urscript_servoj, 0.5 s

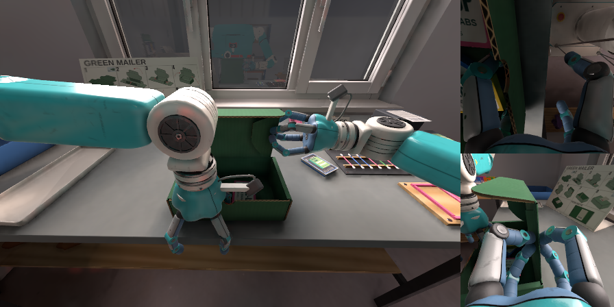R joints 23 31 -28 86 124 -51 45, 475 -93 883, 20 98 -3, 72 -17 -67, 8, tips 0 -11 114, 9 0 114, 0 10 114, -12 0 115. L joints 59 24 -79 104 61 -86 135, 327 49 756, -3 0 -100, -71 -70 2, 95, tips 0 54 124, 53 0 123, 0 -54 123, -54 0 123. Torso joints 432. Base. Head 0 35. Camera 164 0 1042, 82 0 -57, 0 -100 0
servoj([0.4051, 0.5488, -0.4900, 1.5071, 2.1669, -0.8814, 0.7902]) # right
rq_move(238) # right
set_thumb([0.000, -0.011, 0.114]) # right
set_index([0.009, 0.000, 0.114]) # right
set_middle([0.000, 0.010, 0.114]) # right
set_ring([-0.012, 0.000, 0.115]) # right
servoj([1.0333, 0.4252, -1.3774, 1.8153, 1.0694, -1.4941, 2.3599]) # left
rq_move(62) # left
set_thumb([0.000, 0.054, 0.124]) # left
set_index([0.053, 0.000, 0.123]) # left
set_middle([0.000, -0.054, 0.123]) # left
set_ring([-0.054, 0.000, 0.123]) # left
set_torso([0.432])
set_base([0.000, 0.000, 0.0000])
set_head([-0.0009, 0.6106])

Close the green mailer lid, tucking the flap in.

servoj([0.4179, 0.5313, -0.4951, 1.4861, 2.1629, -0.8784, 0.7836]) # right
rq_move(233) # right
set_thumb([0.000, -0.015, 0.119]) # right
set_index([0.008, 0.000, 0.117]) # right
set_middle([0.000, 0.009, 0.116]) # right
set_ring([-0.009, 0.000, 0.117]) # right
servoj([1.0250, 0.4181, -1.3806, 1.7805, 1.0931, -1.4832, 2.3280]) # left
set_thumb([0.000, 0.055, 0.124]) # left
set_index([0.060, 0.000, 0.123]) # left
